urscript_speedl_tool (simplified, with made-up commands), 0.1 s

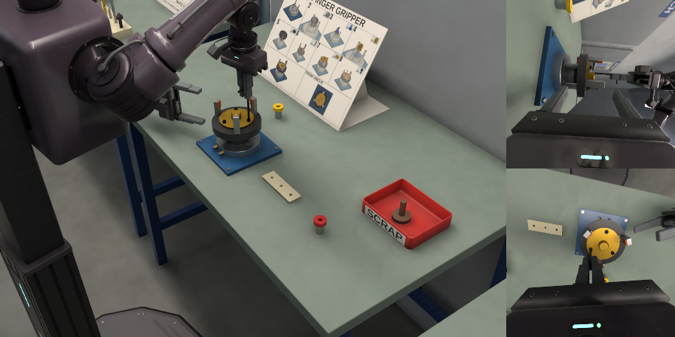R -52 773 1261, 0 100 0, -74 0 67, 4. L -184 856 1336, 89 0 -46, 0 -100 0, 86. Base. Camera 963, -3 63 78, 100 4 0

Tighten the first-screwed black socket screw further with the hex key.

right: speedl(in_tool([0.000, 0.002, 0.023, 0.00, 0.00, 0.00]), a=5)
right: rq_move(255)
left: speedl(in_tool([0.000, 0.000, 0.000, 0.00, 0.00, 0.00]), a=5)
left: rq_move(56)
set_base([0.000, 0.000, 0.00])
